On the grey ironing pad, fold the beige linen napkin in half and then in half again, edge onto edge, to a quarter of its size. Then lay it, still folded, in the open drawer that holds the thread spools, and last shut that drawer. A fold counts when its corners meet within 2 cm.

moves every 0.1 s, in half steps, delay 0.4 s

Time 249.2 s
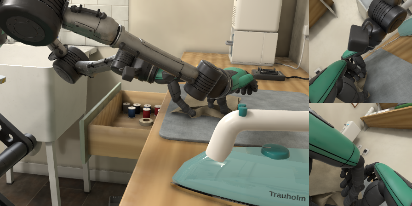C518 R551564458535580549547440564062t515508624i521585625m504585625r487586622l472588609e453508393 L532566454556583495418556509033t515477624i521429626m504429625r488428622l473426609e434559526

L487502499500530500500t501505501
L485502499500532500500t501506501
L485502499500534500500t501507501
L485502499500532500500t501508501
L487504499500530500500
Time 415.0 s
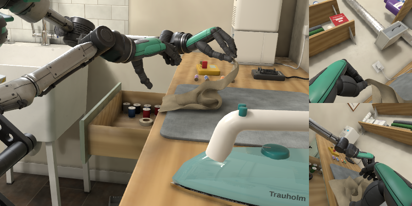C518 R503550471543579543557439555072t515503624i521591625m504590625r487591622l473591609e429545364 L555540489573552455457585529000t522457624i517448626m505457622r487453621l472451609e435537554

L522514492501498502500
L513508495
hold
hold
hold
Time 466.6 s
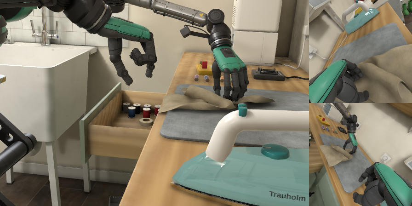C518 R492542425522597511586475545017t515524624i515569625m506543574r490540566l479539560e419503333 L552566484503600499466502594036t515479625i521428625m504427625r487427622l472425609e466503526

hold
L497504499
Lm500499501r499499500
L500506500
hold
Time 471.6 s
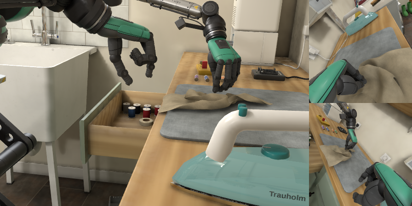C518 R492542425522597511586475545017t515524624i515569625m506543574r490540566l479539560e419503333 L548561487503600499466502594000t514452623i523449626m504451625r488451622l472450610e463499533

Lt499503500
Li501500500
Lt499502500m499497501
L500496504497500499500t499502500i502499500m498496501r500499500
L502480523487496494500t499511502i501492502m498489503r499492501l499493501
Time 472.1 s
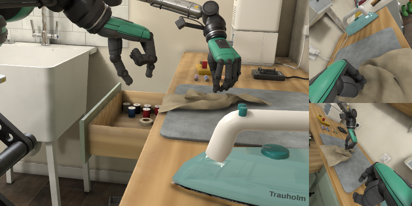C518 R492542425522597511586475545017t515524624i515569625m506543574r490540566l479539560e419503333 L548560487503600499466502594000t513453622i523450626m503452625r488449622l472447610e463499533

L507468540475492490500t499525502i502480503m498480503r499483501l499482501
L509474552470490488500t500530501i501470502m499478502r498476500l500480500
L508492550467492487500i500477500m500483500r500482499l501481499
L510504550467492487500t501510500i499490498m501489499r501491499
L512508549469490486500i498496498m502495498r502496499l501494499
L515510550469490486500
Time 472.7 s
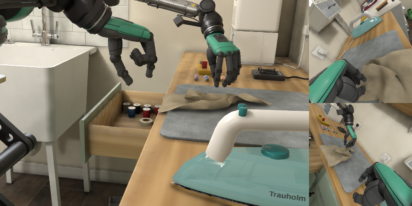C518 R492542424522597511586475545017t515524624i515569625m506543574r490540566l479539560e419503333 L549556492508599488464514592018t512470623i525439628m501436627r487437623l471435611e460499539

L513510551469490486500i498499499m502499499r500499500
L512510549470490488500t501499501m501500500
L510510543472492489500
L505506526484496491500
L503502507494498496500t501499500i499501499
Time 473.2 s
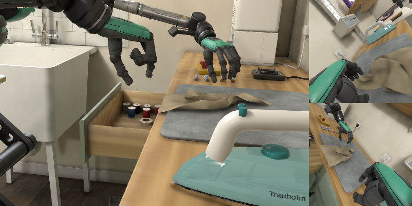C518 R492542425522597511586475545017t515524624i515569625m506543574r490540566l479539560e419503333 L552557504522590462461543581049t513486623i523421626m503422626r488422621l473420609e454508548

L500498500
Lm501501500
L500502494498500501500
L506504470492502496500
L513508448487502494500
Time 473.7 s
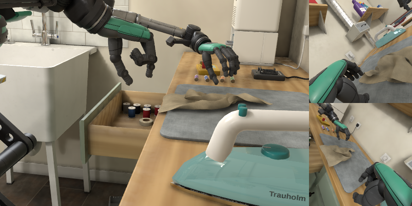C518 R492542425522597511586475545017t515524624i515569625m506543574r490540566l479539560e419503333 L554558511531581451461558571048t514484624i521422625m503422626r487422622l473419609e453515548

L515510439486502492500
L514510441486502492500
L511508451
L511508460
L510508469
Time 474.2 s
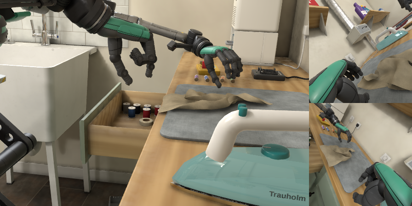C518 R492542425522597511586475545017t515524624i515569625m506543574r490540566l479539560e419503333 L556559504532577445463563568047t515484624i521423625m504423626r487422622l473419609e454518545

L506506476
L503502486
hold
hold
hold
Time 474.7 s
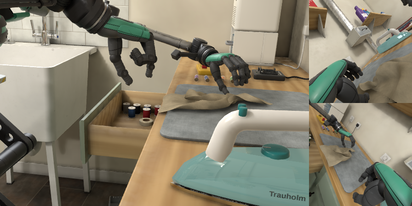C518 R492542425522597511586475545017t515524624i515569625m506543574r490540566l479539560e419503333 L559561493534574442466567566047t515484624i521423625m504423626r487422622l473419609e458521537

L500500500
L500502500
L502502499
L502502499
hold
L500502500
L502502499
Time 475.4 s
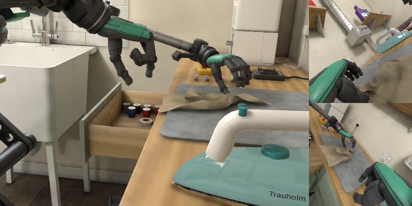C518 R492542425522597511586475545017t515524624i515569625m506543574r490540566l479539560e419503333 L559562492534574442466567566047t515484624i521423625m504423626r487422622l473419609e458522536

L502502499
L502500499
L503502501
hold
L502502499
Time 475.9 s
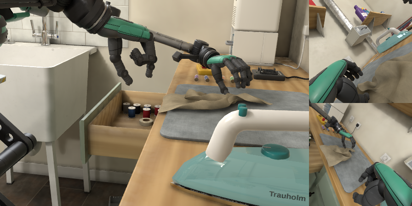C518 R492542425522597511586475545017t515524624i515569625m506543574r490540566l479539560e419503333 L560563492534574442466567566047t515484624i521423625m504423626r487422622l473419609e459522534

hold
L502502499
L500500500
hold
hold
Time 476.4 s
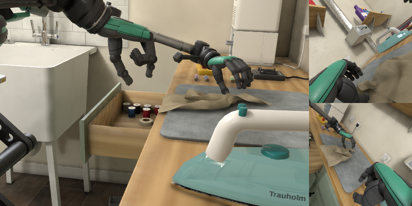C518 R492542425522597511586475545017t515524624i515569625m506543574r490540566l479539560e419503333 L560563492534574442466567566047t515484624i521423625m504423626r487422622l473419609e460522532

hold
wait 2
L497498499
L499496496t500501501
L500496494
L500496489
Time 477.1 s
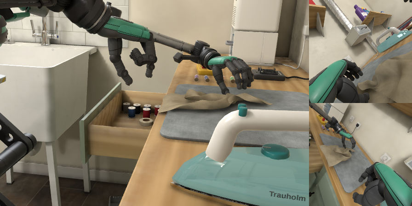C518 R492542425522597511586475545017t515524624i515569625m506543574r490540566l479539560e419503333 L561563492534574442466567566046t515484624i521423625m504423626r487422622l473419609e460522532

L501498485
L500498483t500499499
L500498483
L501498485
L501496487
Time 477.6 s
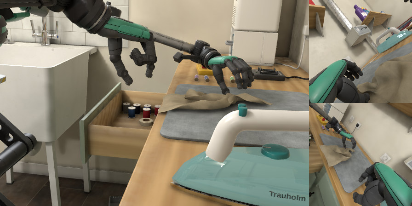C518 R492542425522597511586475545017t515524624i515569625m506543574r490540566l479539560e419503333 L561563490534574442466567566047t515485625i521423625m504423626r487422622l473419609e459522533

L501494487
L501494491
L500494494
hold
hold
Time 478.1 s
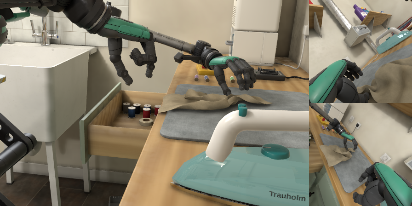C518 R492542425522597511586475545017t515524624i515569625m506543574r490540566l479539560e419503333 L561562486534574442466567566046t515484624i521423625m504423626r487422622l473419609e460522532

L500498500
hold
Lt500498500i500502500m500504499r500503500l500503500
L498502501t500496500i500504500m500506499r500505500l500505500
L499504503503498501500t500496500i500504500r500505500l500505500
L498504505t500496500i500504500m500504500r500505500l500505500
L497502503503500503500t500497500i500504500m500504500r500505500l500505500
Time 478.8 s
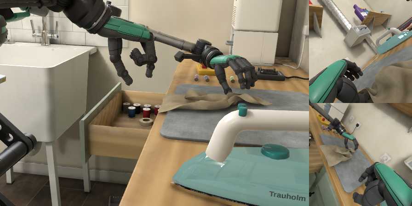C518 R492542425522597511586475545017t515524624i515569625m506543574r490540566l479539560e419503333 L561561485534574442466567566046t515484624i521423625m504423626r487422622l473420609e460522533

L497504503t500497500i500504500m500504500r500505500l500505500
L499504503504500500500t500497500i500504500m500504500r500505500l500505500
L499504503504500500500t500496500i500504500m500504500r500505500l500505500
L499502503503500503500i500504500m500504500r500505500l500505500
L498502505503500503500t500496500i500504500m500504500r500505500l500505500
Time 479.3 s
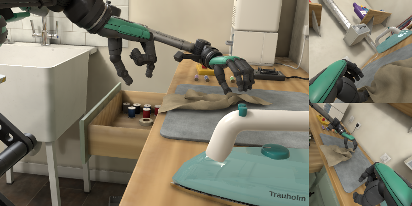C518 R492542425522597511586475545017t515524624i515569625m506543574r490540566l479539560e419503333 L561562485533576443464565567033t515478624i521429625m504431625r487430622l473428609e459522534

L497504503t500496500i500504500m500504500r500505500l500505500
L497504503504500500500t500496500i500504500m500504500r500505500l500505500
L497504503t500496500i500504500m500504500r500506500l500505500
L498502505503500503500t500496500i500504500m500504500r500506500l500505500
L497504503503500503500t500496500i500504500m500504500r500506500l500505500
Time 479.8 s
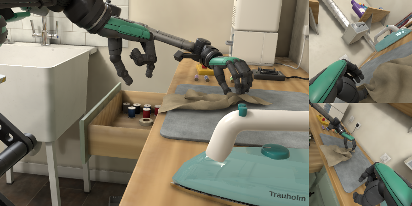C518 R492542425522597511586475545017t515524624i515569625m506543574r490540566l479539560e419503333 L560563486532578445463563569023t515474624i521435625m504436625r487437622l472435609e459521534

L499502503t500496500i500504500m500504500r500506500l500505500
L499502503503500501500t500496500i500504500m500504500r500506500l500505500
L499502503505500502500t500496500i500505500m500505500r500505500l500506500
L498502501t500495500i500505500m500505500
Lt500495500i500505500m500505500
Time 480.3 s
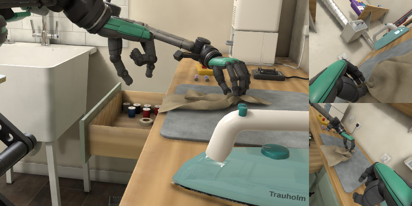C518 R492542425522597511586475545017t515524624i515569625m506543574r490540566l479539560e419503333 L560565487530580448462560570010t515467624i521442625m504443625r487447622l472444609e459520535

Lt499495500i500505500m500506500
Lt499494500i500506499
Lt499492499i500506498
Lt500491497i500506498m500504498
Lt501482493i499511496m500506496
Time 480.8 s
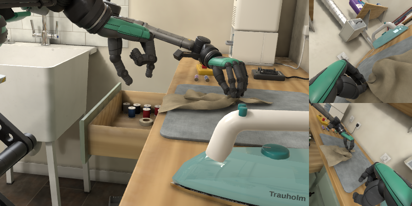C518 R492542425522597511586475545017t515524624i515569625m506543574r490540566l479539560e419503333 L559565488530581450462558572000t516463625i521447626m504449626r487453622l472451609e459520536

Lt502474489i498515494m501508495
Lt503472489i497515494m501508496
Lt502472488
Li500515494
hold
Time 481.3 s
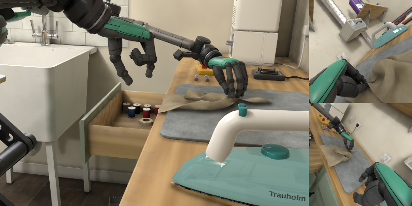C518 R492542425522597511586475545017t515524624i515569625m506543574r490540566l479539560e419503333 L559565488530581450462558572000t515462626i522449626m504451626r487453622l472451609e459520536

hold
hold
L500500500
L499500498
hold
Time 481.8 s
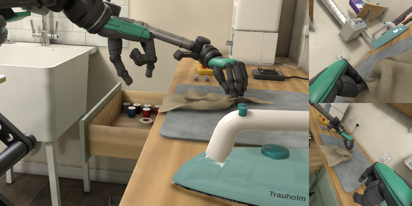C518 R492542425522597511586475545017t515524624i515569625m506543574r490540566l479539560e419503333 L559565488530581450462558572000t514460625i517448626m505456624r487453622l472451609e459520536

L501502497
hold
Lt502476490
hold
hold
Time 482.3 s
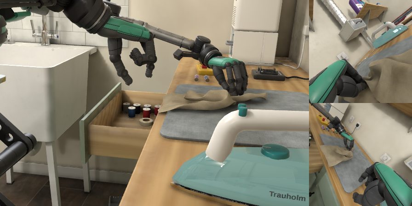C518 R492542425522597511586475545017t515524624i515569625m506543574r490540566l479539560e419503333 L559565488529582450462558572000t516458624i517447626m505457623r487453622l472451609e459520536

hold
hold
hold
L500500500
hold
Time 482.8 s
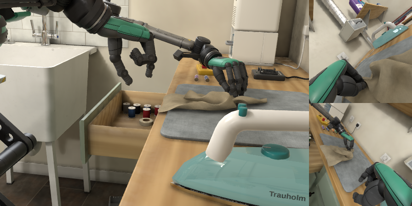C518 R492542425522597511586475545017t515524624i515569625m506543574r490540566l479539560e419503333 L559565488530581450462558572000t516457624i516446626m505459623r487453622l472451609e459520536

hold
hold
hold
hold
R498498501
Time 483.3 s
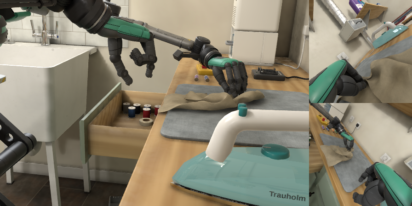C518 R492542425522597511586475545017t515524624i515569625m506543574r490540566l479539560e419503333 L559565488530581450462558572000t518456624i516446626m505460622r487453622l472451609e459520536

hold
hold
hold
L498494501
L496488501
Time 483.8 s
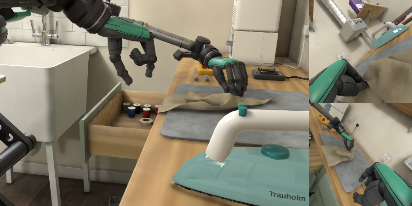C518 R492542425522597511586475545017t515524624i515569625m506543574r490540566l479539560e419503333 L559565488530581450462558572000t517459625i516446626m505456624r487453622l472451609e459520536

L496484501
L496484501
L496488500
hold
hold
L500500500
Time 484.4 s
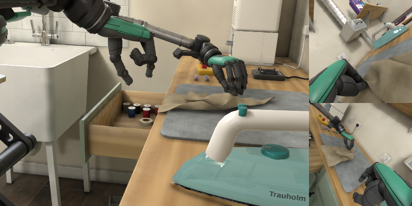C518 R492542425522597511586475545017t515524624i515569625m506543574r490540566l479539560e419503333 L559564488530581450462558572000t517459625i516446626m505456624r487453622l472451609e458519537

hold
L499498498
L494484496505500502500
L487468494513500506500
L481456490515500507500
L479454489516500509500
L476456488516500509500
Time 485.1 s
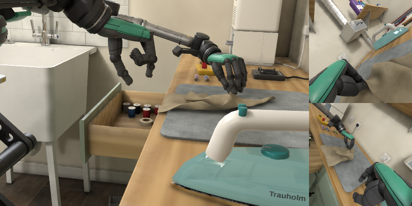C518 R492542425522597511586475545017t515524624i515569625m506543574r490540566l479539560e419503333 L558562488530581450462558572000t517459625i516446626m505456624r487453622l472451609e458518539

L471460485518500508500
L466466483516500509500
L463470482514500508500
L461474481513500506500
L459476481513500506500
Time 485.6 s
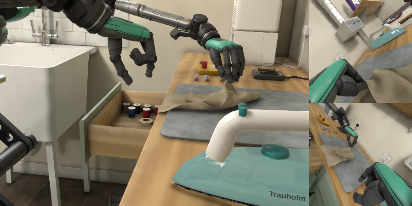C518 R492542425522597511586475545017t515524624i515569625m506543574r490540566l479539560e419503333 L554553486524588460458547578000t517459625i516446626m505457624r487453622l472451609e456507546

L457478482511500507500
L459478481511500507500
L463480482511502507500
L471484485510502505500
L484490491506500504500
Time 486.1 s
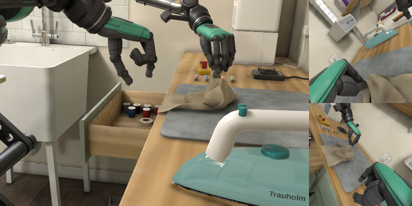C518 R492542425522597511586475545017t515524624i515569625m506543574r490540566l479539560e419503333 L544546481519594472455534583000t517459625i516447626m505457624r487453622l472451609e453496550

L495496498
hold
hold
hold
hold
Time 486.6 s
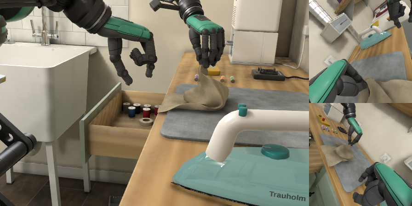C518 R492542424522597511586475545017t515524624i515569625m506543574r490540566l479539560e419503333 L536542477515597479454525585000t517459625i516447626m505457624r487453622l472451609e451489552

hold
hold
hold
L489502489502502499500
L479504478503502501500
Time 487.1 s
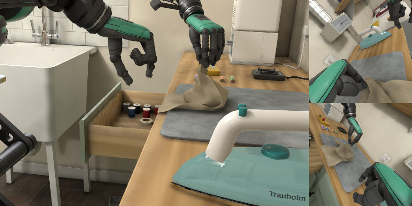C518 R492542425522597511586475545017t515524624i515569625m506543574r490540566l479539560e419503333 L536542477514597479453525585000t517459625i516447626m505457624r487453622l472451609e451489552

L472506470503504501500
L470508471503504501500
L468512471505504502500
L467518476505506502500
L469520480505506502500
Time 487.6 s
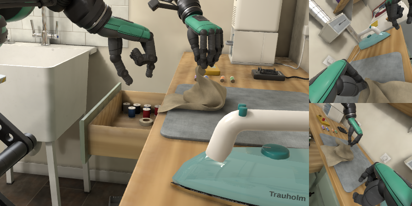C518 R492542425522597511586475545017t515524624i515569625m506543574r490540566l479539560e419503333 L534542475514597480454524586000t517459625i516447626m505457624r487453622l472451609e451488552

L468522484503506503500
L472520487503506501500
L476518492503506501500
L486510497
hold
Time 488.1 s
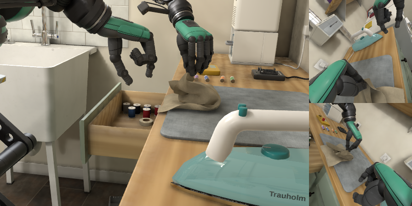C518 R492542425522597511586475545017t515524624i515569625m506543574r490540566l479539560e419503333 L526546468511598483458520588000t517459625i516447626m505457624r487453622l472451609e451486551

L500500500
hold
hold
hold
L486510497500502500500
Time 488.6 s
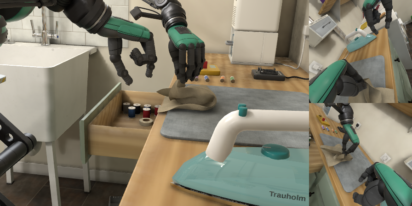C518 R492542425522597511586475545017t515524624i515569625m506543574r490540566l479539560e419503333 L521550466510598484461518590000t517459625i516447626m505457624r487453622l472451609e451487551

L473522495500504500500
L466530496501504502500
L467532497501504502500
L470536499
L472538500
L477534500
L481528501
